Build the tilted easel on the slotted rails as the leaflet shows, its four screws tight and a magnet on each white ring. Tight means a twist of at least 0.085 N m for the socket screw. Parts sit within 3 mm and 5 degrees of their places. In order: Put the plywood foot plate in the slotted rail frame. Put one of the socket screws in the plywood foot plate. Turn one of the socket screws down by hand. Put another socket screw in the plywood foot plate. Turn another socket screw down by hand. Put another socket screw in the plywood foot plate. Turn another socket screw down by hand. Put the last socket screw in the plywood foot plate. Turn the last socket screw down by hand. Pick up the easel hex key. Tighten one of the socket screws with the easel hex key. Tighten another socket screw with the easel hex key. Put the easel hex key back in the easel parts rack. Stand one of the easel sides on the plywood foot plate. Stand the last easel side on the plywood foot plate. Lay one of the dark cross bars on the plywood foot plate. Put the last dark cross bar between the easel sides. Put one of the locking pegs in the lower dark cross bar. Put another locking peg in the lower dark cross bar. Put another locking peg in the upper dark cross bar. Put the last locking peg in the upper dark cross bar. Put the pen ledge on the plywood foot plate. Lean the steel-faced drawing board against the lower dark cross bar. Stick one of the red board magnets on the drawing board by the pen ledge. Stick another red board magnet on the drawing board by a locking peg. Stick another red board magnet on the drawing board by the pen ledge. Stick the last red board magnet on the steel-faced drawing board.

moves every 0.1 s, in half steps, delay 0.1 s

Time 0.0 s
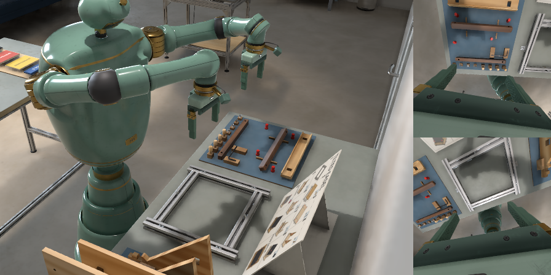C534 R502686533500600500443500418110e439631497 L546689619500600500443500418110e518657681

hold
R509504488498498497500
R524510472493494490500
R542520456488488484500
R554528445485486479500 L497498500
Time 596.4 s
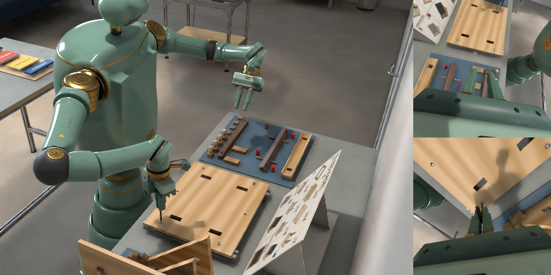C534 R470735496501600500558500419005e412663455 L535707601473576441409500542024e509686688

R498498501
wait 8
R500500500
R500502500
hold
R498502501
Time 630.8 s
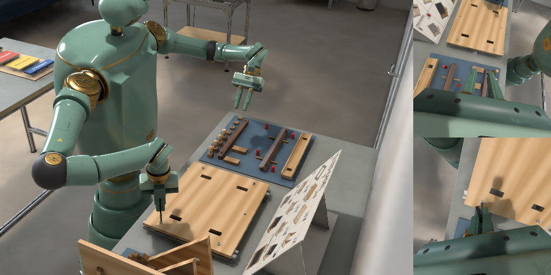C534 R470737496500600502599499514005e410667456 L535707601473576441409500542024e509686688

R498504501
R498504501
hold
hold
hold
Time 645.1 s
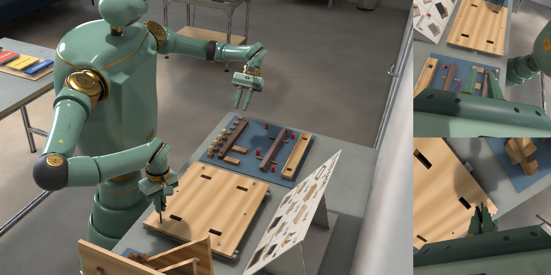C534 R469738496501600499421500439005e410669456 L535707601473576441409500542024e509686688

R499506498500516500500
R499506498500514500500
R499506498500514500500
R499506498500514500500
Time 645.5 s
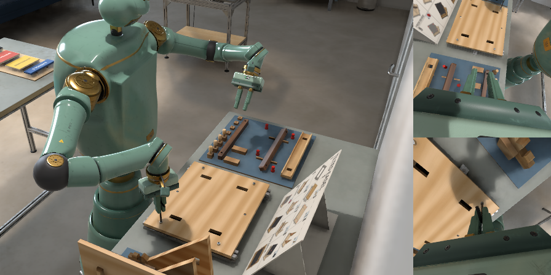C534 R469738496501600499414500449005e410669456 L535707601473576441409500542024e509686688

R499506498500514500500
R499506498500514500500
R499506498500514500500
R497506500499514498500
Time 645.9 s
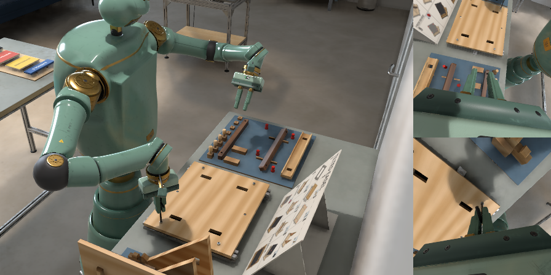C534 R469738496501600499410500457005e410669456 L535707601473576441409500542024e509686688

R497506500499512498500
R499508498500512500500
R499502498500510500500
R500496500
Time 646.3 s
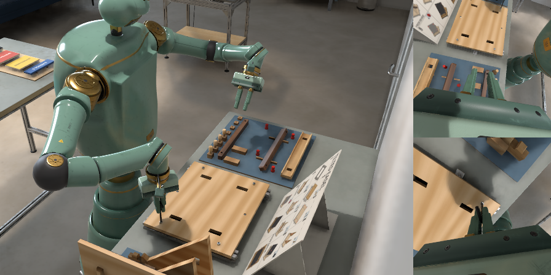C534 R469738496501600499407501463005e410668456 L535707601473576441409500542024e509686688

R500496500498500501500
hold
R500498500499498498500
hold
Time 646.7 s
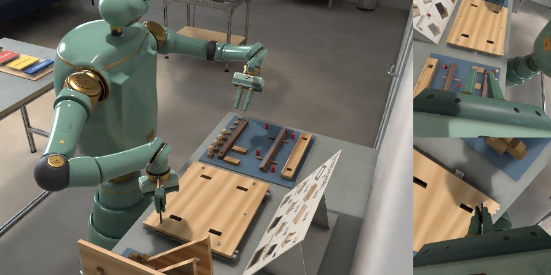C534 R469738496500600498407500464005e411669456 L535707601473576441409500542024e509686688

R500500500500496500500
hold
R500500500500496500500
hold
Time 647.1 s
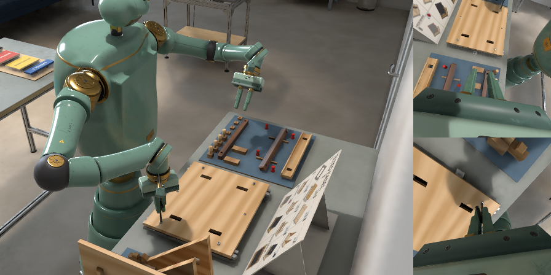C534 R469738496501600498407500462005e411669456 L535707601473576441409500542024e509686688

R500500500500498500500
R500500500500496500500
R498498501
R498496501
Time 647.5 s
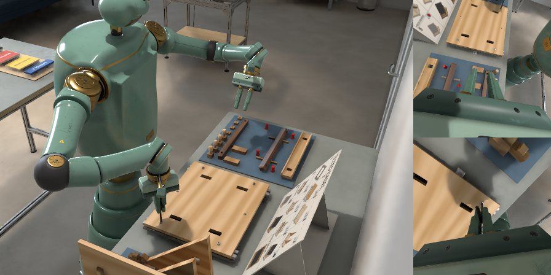C534 R469738496500600499408500460005e411669456 L535707601473576441409500542024e509686688

R498494501
R500492500
hold
hold
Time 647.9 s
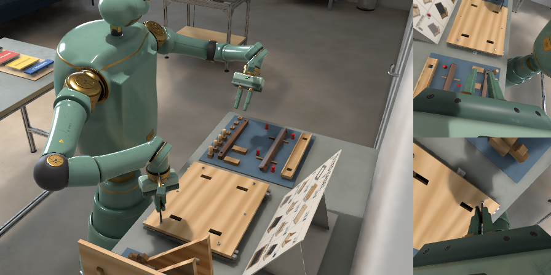C534 R470737496501600498409500460005e411668456 L535707601473576441409500542024e509686688

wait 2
R500498500
hold
R498498501
R498498501500480500500
R498498501499444498500
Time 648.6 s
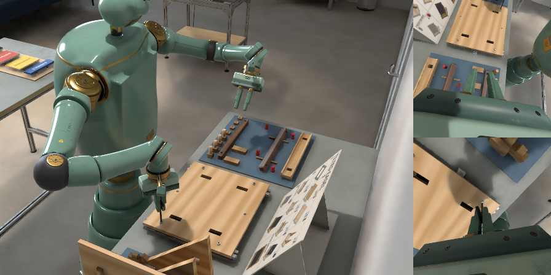C534 R469737496501600499409500458005e411668456 L535707601473576441409500542024e509686688

R498498501499418498500
R500500500500408500500
R500500500500408500500
R500500500500408500500
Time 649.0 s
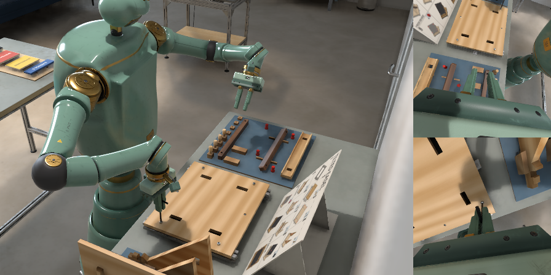C534 R470737496502600499448500415005e410668456 L535707601473576441409500542024e509686688

R500498500498408501500
R500498500498406501500
R498500501499406498500
R498500501499408498500
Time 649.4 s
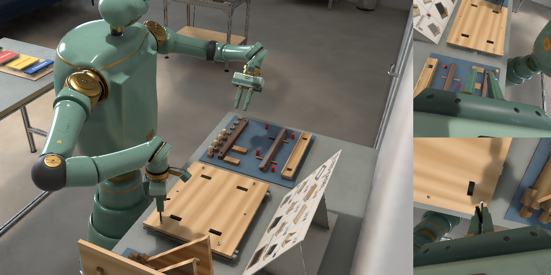C534 R470736496502600500514500401005e409669456 L535707601473576441409500542024e509686688

R498500501500408500500
R498498501500408500500
R500498500500408500500
R500500500499408498500
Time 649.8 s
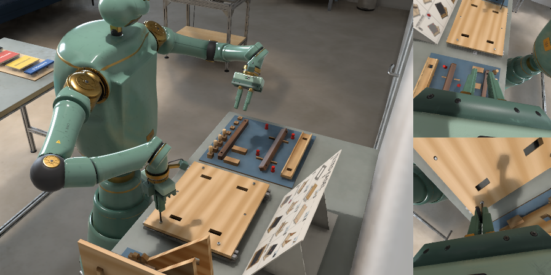C534 R469736496502600502573500432005e408669456 L535708601473576441409500542024e509686688

R498500501499408498500
R500498500500408500500
R500498500498408501500
R500500500500408500500e507496500
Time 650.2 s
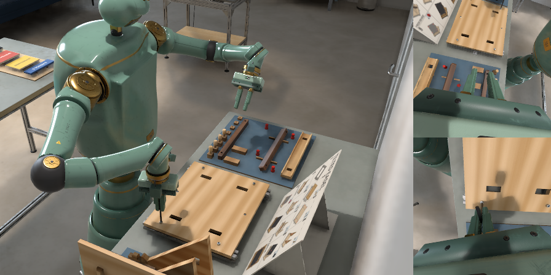C534 R470736496501600502600499493005e409670456 L535707601473576441409500542024e509686688

R498500501499408498500
R497498500499408498500
R497498500500408500500
R500500500500408500500
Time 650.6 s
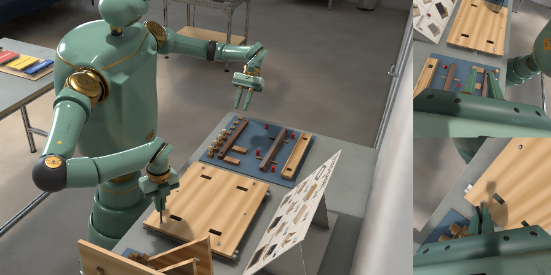C534 R469736496500600502582499557005e410669456 L535707601473576441409500542024e509687688

R500500500500408500500
R500498500500408500500
R500498500500408500500
R498500501499406498500
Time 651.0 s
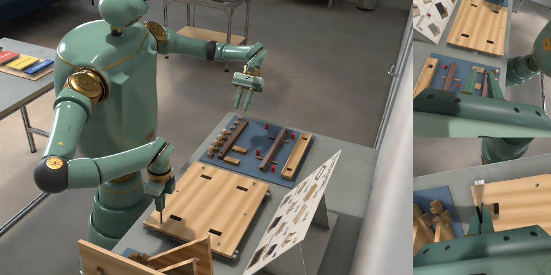C534 R470736496498600501527499596005e410670456 L535707601473576441409500542024e509687688

R498500501499408498500
R499498498500408500500
R499498498500428500500
R498500501500464500500
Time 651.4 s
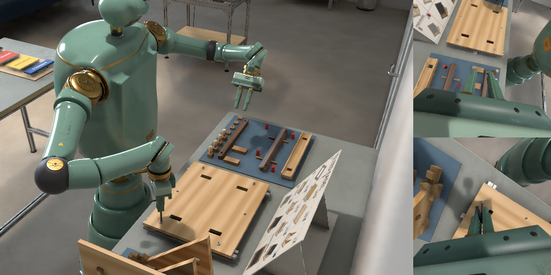C534 R470736496498600500462500592005e410671456 L535707601473576441409500542024e509687688

hold
hold
R500498500500500500500
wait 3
R500500500
R500502500
R498504501
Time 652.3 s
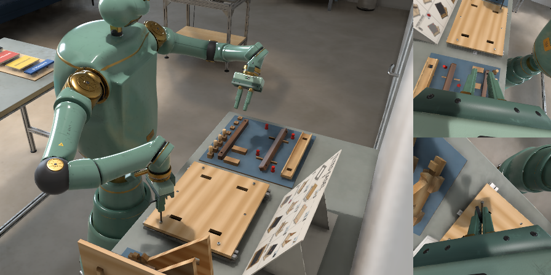C534 R470736496499600500454500589005e410672456 L535707601473576441409500542024e509687688

R498504501
R497504500
R499504498
hold
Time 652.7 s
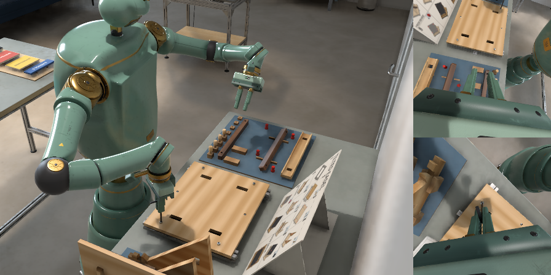C534 R469737496498600500454500589005e410672456 L535707601473576441409500542024e509687688

hold
hold
R500504500
hold
hold
R500500500
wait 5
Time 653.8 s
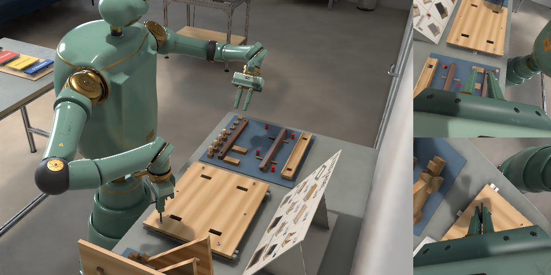C534 R469737496498600500454500589005e410672456 L535707601473576441409500542024e509687688

hold
R500502500
hold
R500502500500504500500
R500504500500510500500
R500502500500514500500
R500502500500516500500
R500504500500518500500
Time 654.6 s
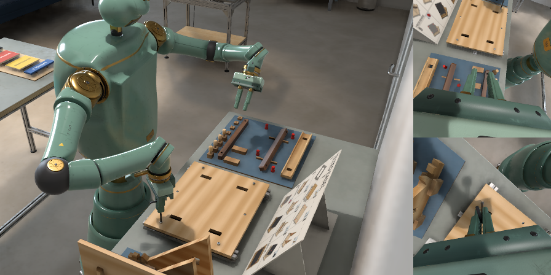C534 R469737496498600500459500591005e411672456 L535707601473576441409500542024e509687688

R500502500500518500500
R500502500500518500500
R500502500500518500500
R500504500500516500500
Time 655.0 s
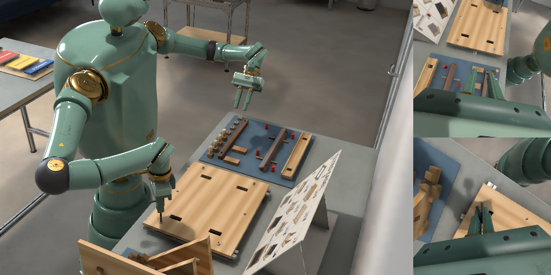C534 R469737496498600500471499596005e411672456 L535707601473576441409500542024e509687688

R500502500500516500500
R500502500500518500500
R499502498502518499500
R497504500500516497500
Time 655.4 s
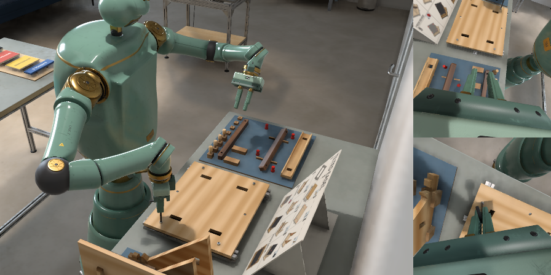C534 R469737496498600500482499598005e411672456 L535707601473576441409500542024e509687688

R500502500499516498500
R500502500498518501500
R502504499501518502500
R500504500500516500500
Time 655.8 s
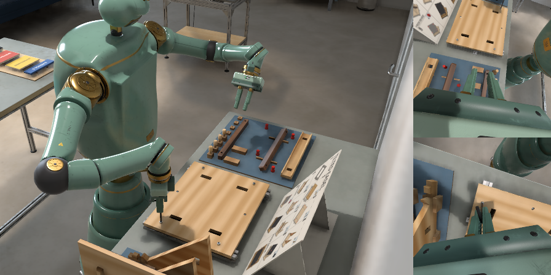C534 R469737496498600500495499600005e410672456 L535707601473576441409500542024e509687688

R498500501499516498500
R498500501499518498500
R500502500500516500500
R500498500500494500500
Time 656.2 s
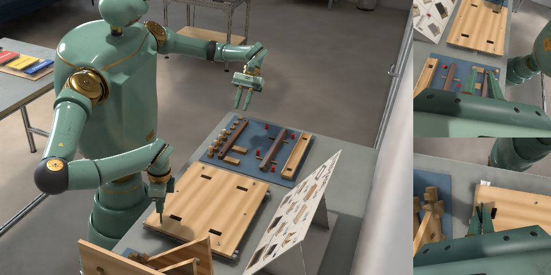C534 R469738496499600501507499600005e410672456 L535707601473576441409500542024e509687688

hold
hold
hold
hold
R500500500
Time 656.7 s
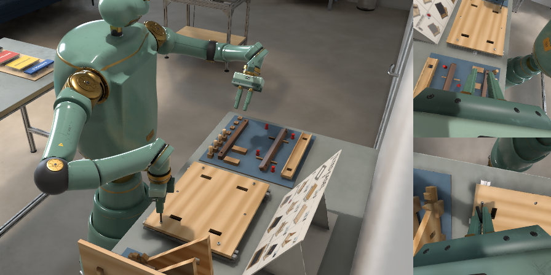C534 R469738496499600501505499600005e410672456 L535707601473576441409500542024e509687688

R500502500
R500504500
R500504500
R500506500
R498504501
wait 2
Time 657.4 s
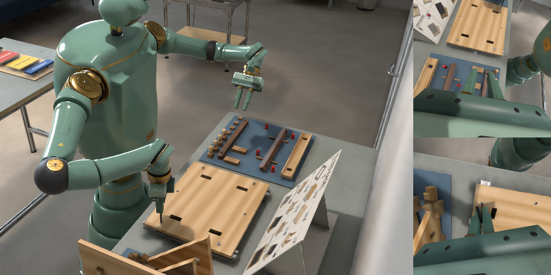C534 R469738496499600500505500600005e410672456 L535708601473576441409500542024e509687688

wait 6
R500506500
hold
R497506500500512500500
R497506500500536500500
R499508498501554502500
R499508498501560502500
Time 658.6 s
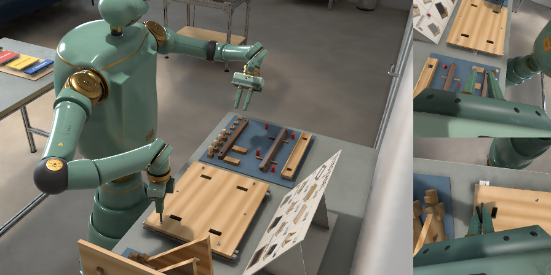C534 R469738496499600501516499599005e410672456 L535707601473576441409500542024e509687688

R498506501500560500500
R497506500500562500500
R500500500500496500500
hold
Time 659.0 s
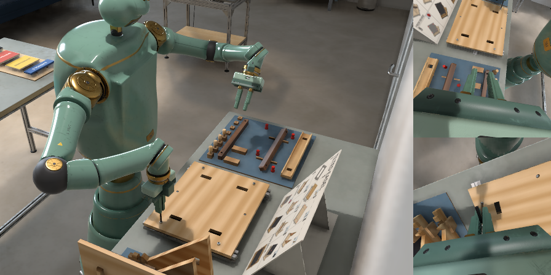C534 R469738496500600501556499583005e409671456 L535708601473576441409500542024e509687688

hold
hold
hold
R499500498500504500500
R499500498500508500500
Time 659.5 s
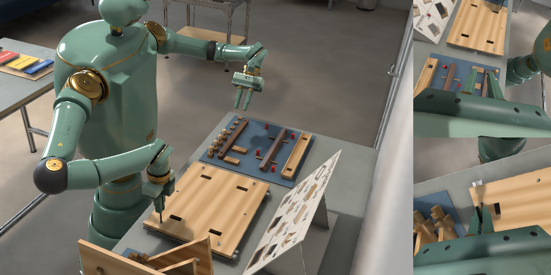C534 R469738496499600501544499590005e410672456 L535707601473576441409500542024e509687688

R500500500500510500500
R500500500500510500500
R500500500500508500500
R500500500500508500500
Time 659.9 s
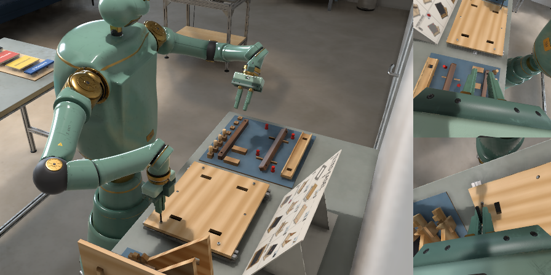C534 R469738496499600502550499587005e410672456 L535707601473576441409500542024e509687688

R499500498500510500500
R500500500500510500500
R500500500498510501500
R500500500500500500500
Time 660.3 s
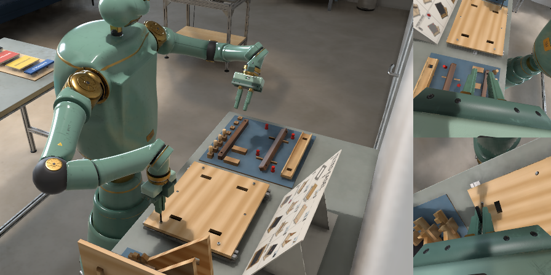C534 R469738496499600502555499583005e409671456 L535707601473576441409500542024e509687688

hold
hold
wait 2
R499494498
R499490498
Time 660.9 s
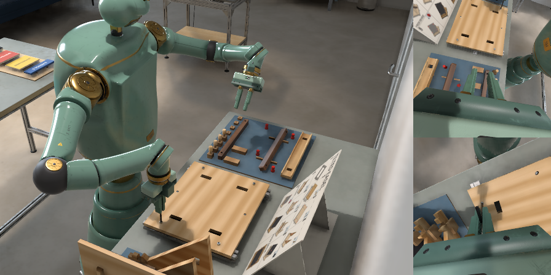C534 R469738496499600502555499583005e410671456 L535707601473576441409500542024e509687688

R500484497
R502476499499504498500
R511472494499516498500
R521470492497528500500
